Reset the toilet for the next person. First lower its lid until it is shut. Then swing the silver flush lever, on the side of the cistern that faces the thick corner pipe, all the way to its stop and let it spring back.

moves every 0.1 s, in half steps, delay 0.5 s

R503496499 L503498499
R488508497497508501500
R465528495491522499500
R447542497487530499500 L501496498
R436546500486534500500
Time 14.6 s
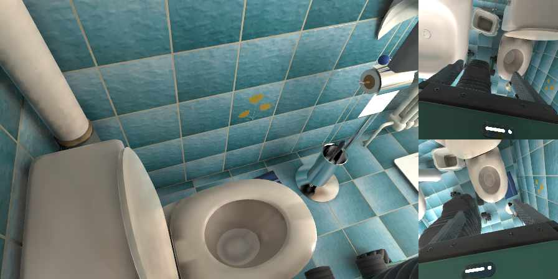C555 R538536310500600500480500598110e575399299 L519541233500600500480500598110e571417212

R435546501485536502500
R438544501485536502500
R440540502485536502500
R437538502485536502500
R434540503485536502500
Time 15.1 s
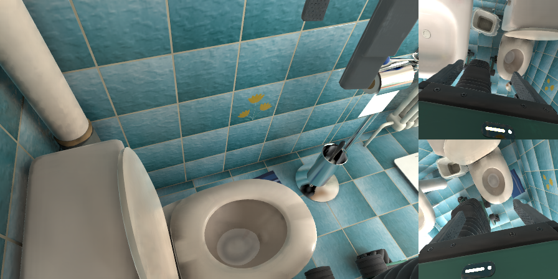C555 R530543309501600493496507600110e566404303 L519541233500600500480500598110e571417212

R434542503483536501500
R433542505485536502500
R433540505486536500500
R435536506486536500500
R437534505485536502491
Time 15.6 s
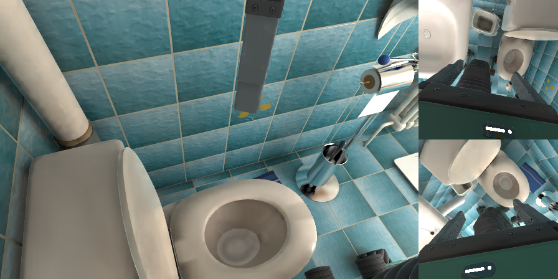C555 R510556311496597478532522592110e550421315 L519541233500600500480500598110e571417212

R435536506485538502500
R430540505485538502489
R430540505485536502500
R432538506486536503492
R433540505487536501500
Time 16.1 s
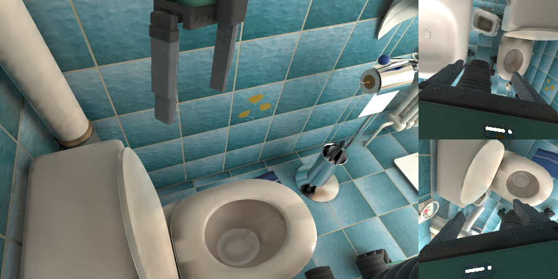C555 R492568313488594467560534573103e542438323 L519541233500600500480500598110e571417212

R434542503486538500491
R436546500485538502500
R438550501486536503500
R448548495487532501500
R465542487489528502500
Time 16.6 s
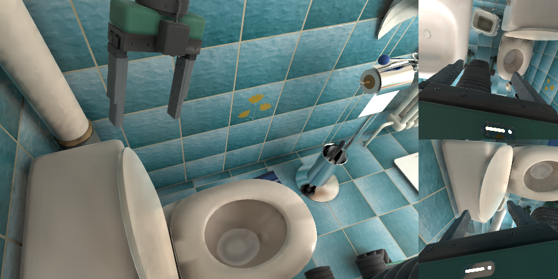C555 R473580315476589460580541544084e537458326 L519541234500600500480500598110e571417212

R481526488493520503500
R494508494
hold
hold
hold
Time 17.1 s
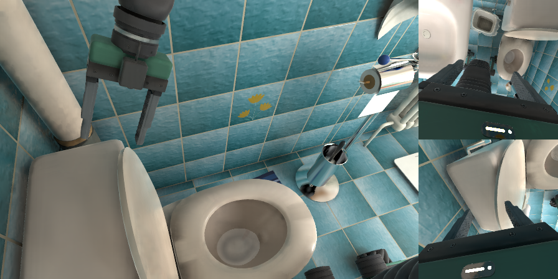C555 R459593314464584458589544513075e536480324 L519541234500600500480500598110e571417212

hold
hold
R504492498
hold
R504492498
hold
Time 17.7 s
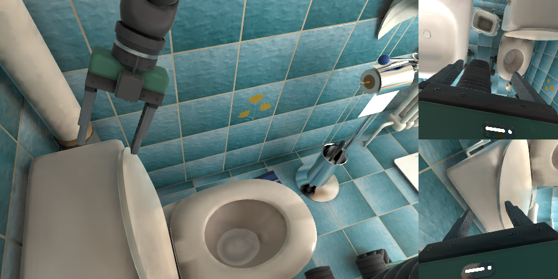C555 R458595313462583459589545509075e537482324 L519541233500600500480500598110e571417212

hold
hold
hold
hold
Re498504496 Le500506500
hold
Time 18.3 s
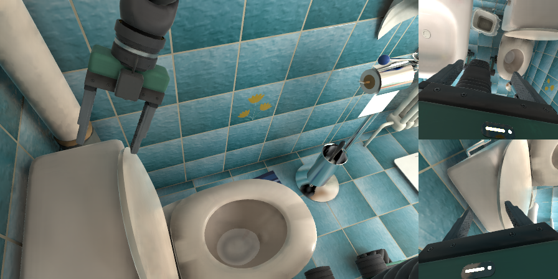C555 R458594313462583459589545509075e537481324 L519541233500600500480500598110e571417212

Re498504499 Le504510498
Re499502502 Le507512497
R504496498e499504502 L504496498e507514497
Re499502502 Le507512497
R504494498e499504502 Le508514498
Re498504499 Le508516498
Re498506499 Le509518496
Re500506500 Le509520496
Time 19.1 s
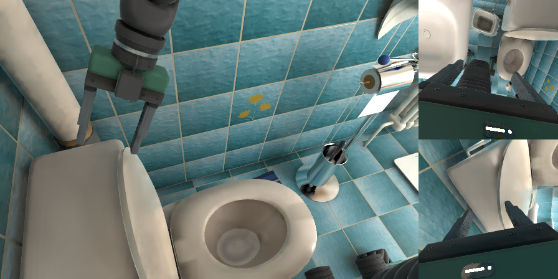C555 R458594313462583459589545509075e536481324 L519541233500600500480500598110e572419212

Re500506500 Le511522498
Re501506498 Le512522496
Re501508498 Le512526496
Re501508498 Le512526496
Re502510497 Le512528496
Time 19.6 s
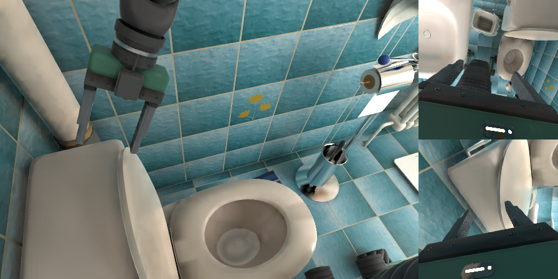C555 R458594313462583459589545509075e536480325 L519541233500600500480500598110e576423210

Re502510497 Le514530497
Re503510495 Le514532497
Re503512495 Le512532496
Re503512495 Le512532496
Re504514493 Le511534498
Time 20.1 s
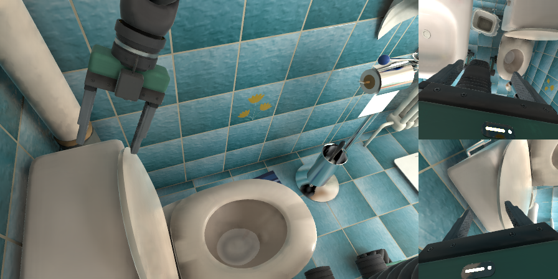C555 R458594313462583459589546509075e536480325 L519541233500600500480500598110e579427209

Re504514493 Le511534498
Re506514494 Le509534496
Re506514494 Le509534496
Re505516492 Le508536498
Re505518492 Le508536498
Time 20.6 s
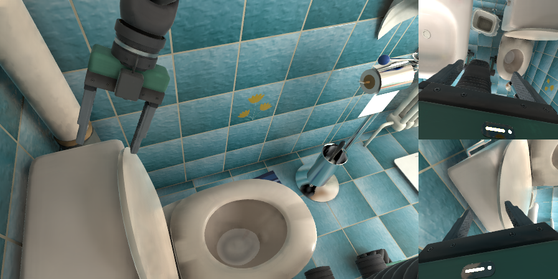C555 R458594313462583459589545509075e538482324 L519541233500600500480500598110e585436208

Re507518493 Le507538497
Re507518493 Le507538497
Re507520493 Le506538499
Re507520493 Le504538500
Re507520493 Le504538500
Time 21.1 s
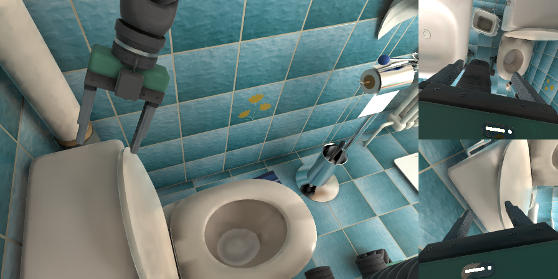C555 R458594313462583459589545509075e540485322 L519541233500600500480500598110e588445206

Re507520493 Le503538499
Re507522493 Le503538499
Re507522493 Le501540498
Re507524493 Le500540500
Re507524493 Le500542500
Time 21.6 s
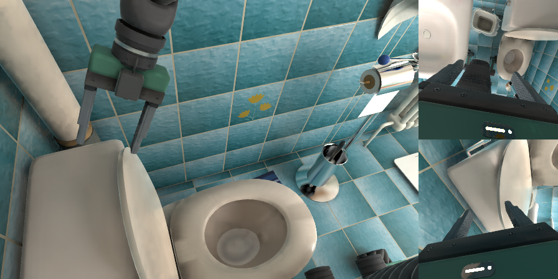C555 R458594313462583459589545509075e543489320 L519541233500600500480500598110e591455206

Re507526493 Le499542502
Re507526493 Le499542502
Re507526493 Le497542501
Re507526493 Le496544502
Re509528494 Le494544501
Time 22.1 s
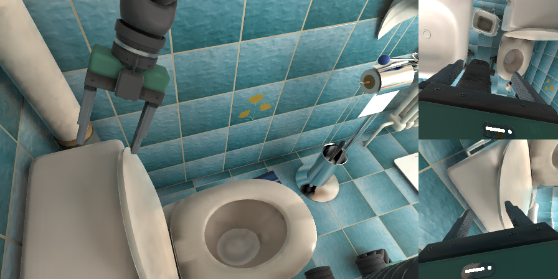C555 R458594313462583459589545509075e546493318 L519541233500600500480500598110e593465205

Re508526495 Le493542503
R503498499e505524496 Le493536503
Re503522495 Le493532503
Re502520497 Le492528502
Re502518497 Le492526502
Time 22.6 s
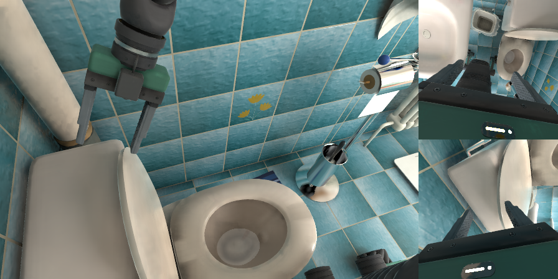C555 R458594313462583459589545509075e549499316 L519541233500600500480500598110e593476205

Re501516498 Le493524503
R501498498e501516498 L504500498e493522503
Re500514500 Le493518503
hold
Re500510500 Le494512501
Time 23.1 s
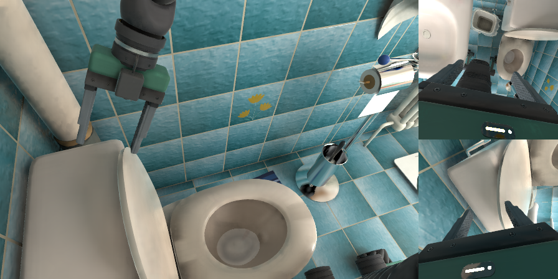C555 R458594313462583459589545509075e550504314 L519541233500600500480500598110e592483206

hold
hold
hold
hold
R508528491500500500495
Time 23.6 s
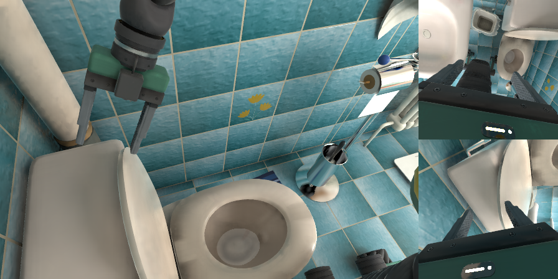C555 R458594313462583459589545509075e551506314 L520541233500600500480500598110e591487206

R514556483500500500487
R517562480
R516552482
R511532486
R507512493
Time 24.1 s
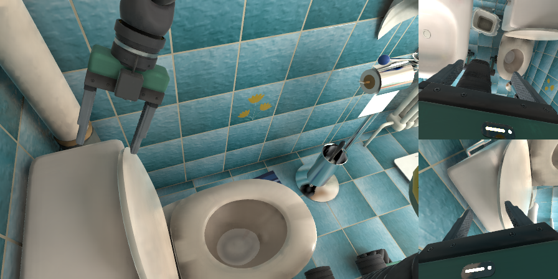C555 R458595313462583459589546509075e551506314 L520541233500600500480500598110e591488206

R518500502497500501500
R531494510494498501500
R548492518492494502500 L503498499
R558492520492492502500
R574498526489492502500
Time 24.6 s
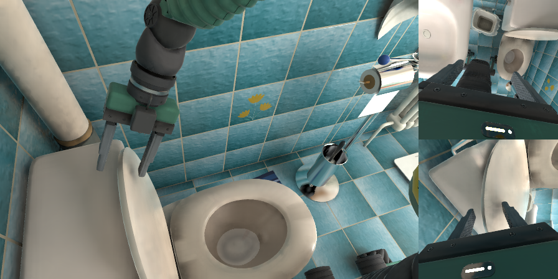C555 R461608309462583459589545509062e550509315 L519541233500600500480500598110e591488206

R585504530487490501500
R587512534487488501500
R587518534487486501500
R588524530488484504500
R590530527488484504500
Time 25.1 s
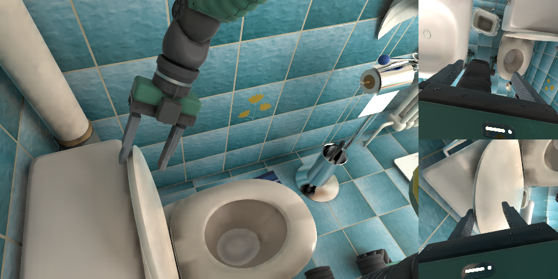C555 R474608314462579451587548510062e556505322 L519541233500600500480500598110e591488206

R588536523491484504500
R586540522491482504500
R583542522491482506500
R585542523493482507500
R588546523495480508500
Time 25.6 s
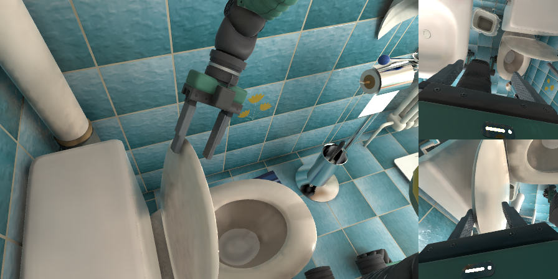C555 R495613321466572440584552514062e563506332 L519541233500600500480500598110e591488206

R590552522496480507500
R586560524496480507500
R579566524498480511500
R573572523500480512500
R569578522501480510500
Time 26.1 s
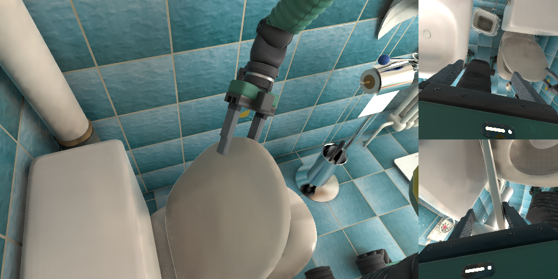C555 R520626328473565429577559524062e569516347 L519541233500600500480500598110e591488206

R561584523502480511500
R555588521506480513500
R552588519507480514500
R551586516507480514500
R546590517509480515500
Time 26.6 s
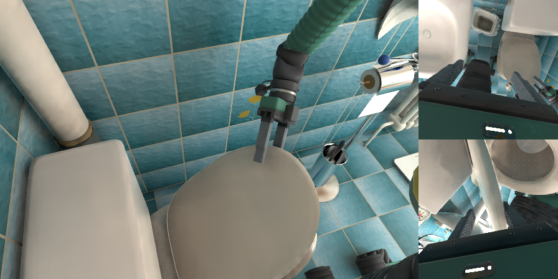C555 R539643333480561423567566534063e573529357 L520541233500600500480500598110e591488206

R539594518510480518500
R531596515510482518500
R524596511513482518500
R516586508513484518500
R510574506512486515500
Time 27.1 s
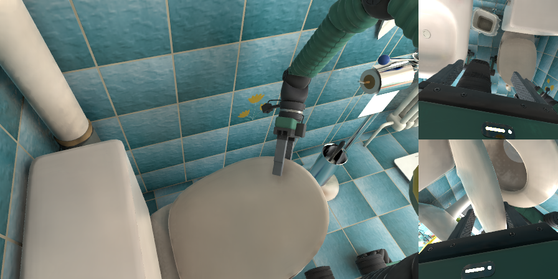C555 R555669339487561422548573549063e579555364 L519541233500600500480500598110e591488206

R504556512512490515500
R502540520512490515500
R499526523510492514500
R502516520508494510500
R503508518507496507500
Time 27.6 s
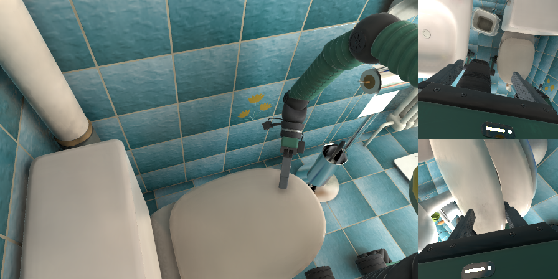C555 R562692342489565425530574560063e582574364 L519541234500600500480500598110e591488206

R505504518507496507500
R506502520
R505500522
R506492528502500501500
R506484532
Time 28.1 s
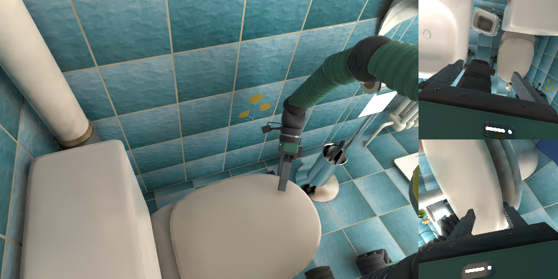C555 R563701346487569429517572567063e585584362 L519541233500600500480500598110e591488206

R505484522
hold
hold
hold
hold
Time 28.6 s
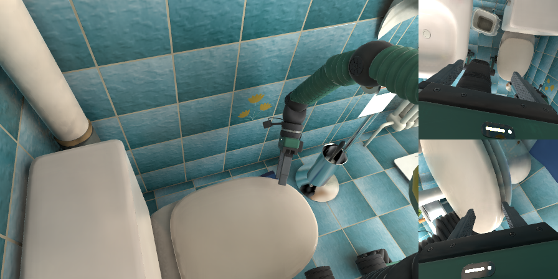C555 R564702352486570430514571569062e587586361 L519541233500600500480500598110e591488206

R502466501
R498434503
R485408502501500506500
R469400497504500512497
R450404492510500521507
R434412489515498529490e506402506
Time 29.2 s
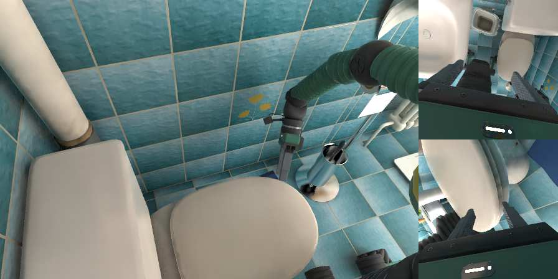C555 R565700354486570430514571569062e588586361 L519541233500600500480500598110e591488206

R419420486515498533500e510416499
R410426485516500534484e514430497
R407432486516500534500
R406436487516500534490
R402440490516500534500
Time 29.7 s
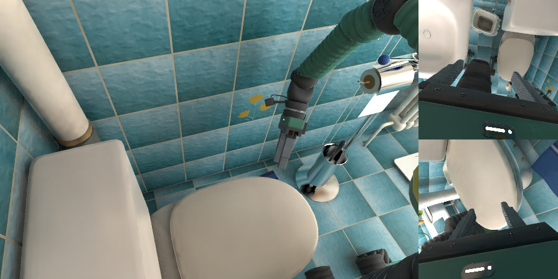C555 R556677354478573435506567574059e588560367 L519541233500600500480500598110e591488206

R399442490516500534490
R397446487518500535500
R395448483518500535490
R396450484518500535500
R397450487518500535492
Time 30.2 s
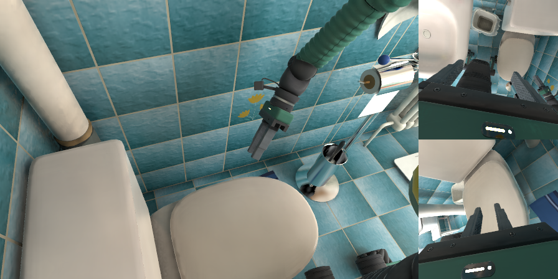C555 R529658351455573448486551585029e592540366 L519541233500600500480500598110e591488206

R395450490518502535500
R394450492518502535500
R395450490516502534500
R398450489516500534500
R399454488516500531500
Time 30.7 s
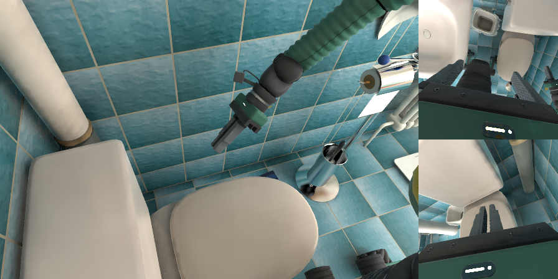C555 R504647348436565458473532591002e595540367 L519541233500600500480500598110e591488206

R397458487513502527500
R396462484508502517500
R401468484
R417474485501502503500
R442478487
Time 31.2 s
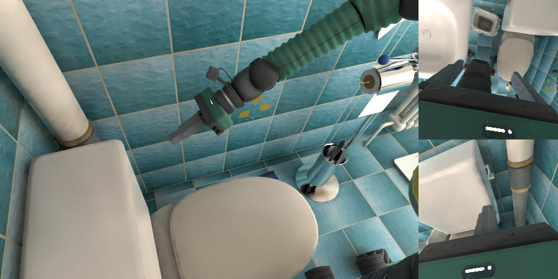C555 R473634345418548467466506594000e593556368 L519541233500600500480500598110e591488206

R471486493
R492492497
hold
hold
hold
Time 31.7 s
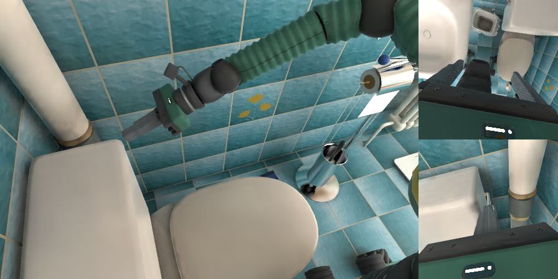C555 R449627341415543469466500594000e576559363 L519541233500600500480500598110e591488206

hold
R479512496
R459528493
R460538489e452534472
R474542493e466536476
R490544496e480540483
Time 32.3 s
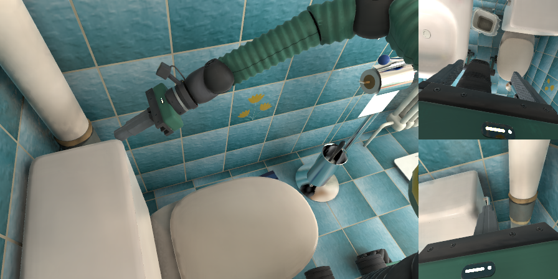C555 R448626341415543470467500594000e575559363 L519541233500600500480500598110e591488206

R501542498e491540487
R499542497e491540485
R497542498e486536481
R492538497e481532478
R489532495e479528477
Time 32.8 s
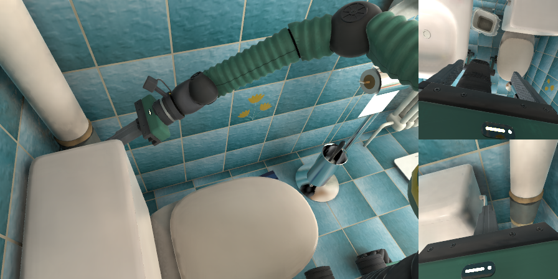C555 R440637340415542469466500594000e566568357 L519541233500600500480500598110e591488206

R489524495e481522478
R490516496e483516482
R495508497e489508488
Re491504492
hold
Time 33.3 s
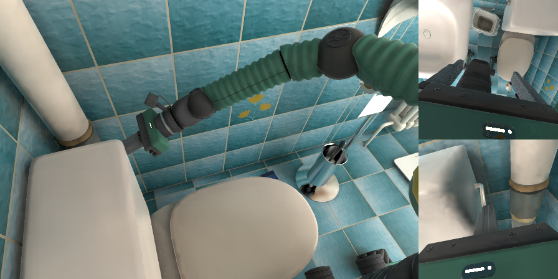C555 R438647339415542469466500594000e563575354 L520541233500600500480500598110e591488206

hold
hold
hold
R502484497
R509462496
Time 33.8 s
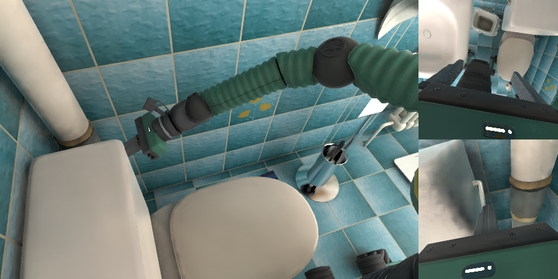C555 R437649339414542469466500594000e561578351 L520541233500600500480500598110e591488206

R509434496501500498500
R511420498
R526418500
R546424506
R568434513
